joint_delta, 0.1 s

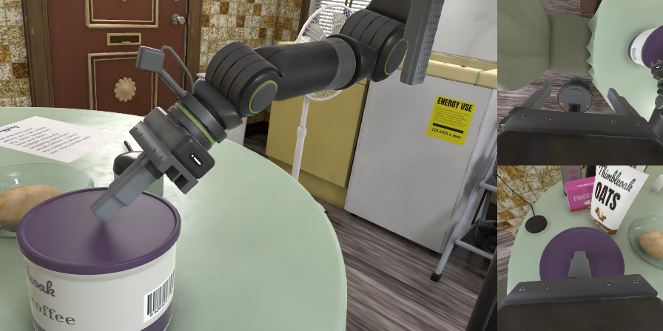R joints 29 12 59 -9 -43 -152, 719 -339 147, 71 -23 -67, -31 -95 0, 0. L joints 61 -15 58 -1 -116 25, 620 -19 344, 0 0 -100, 0 -100 0, 110. Torso joints 857. Camera 928 44 386, -69 -61 -39, -69 72 10

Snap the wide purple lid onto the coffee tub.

R505499474497517505500 L503501493502504501500
